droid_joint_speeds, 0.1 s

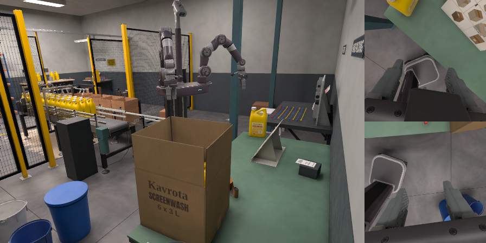R joints 22 2 20 127 1 24 127, 336 -301 542, 13 -5 -99, 50 -86 11, 60. L joints 65 4 36 103 5 31 -12, 221 504 524, 8 8 -99, 83 -55 3, 75. Torso joints 980. Base. Camera 1628 -989 806, -82 49 -29, 52 85 -3

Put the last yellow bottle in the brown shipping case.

[0.02, 0.01, 0.00, -0.01, 0.02, 0.00, -0.04, 0.36, 0.38, 0.48, 0.21, -0.52, 0.78, -0.29, -1.52, 0.20, 0.000, 0.000, 0.000, 0.00]
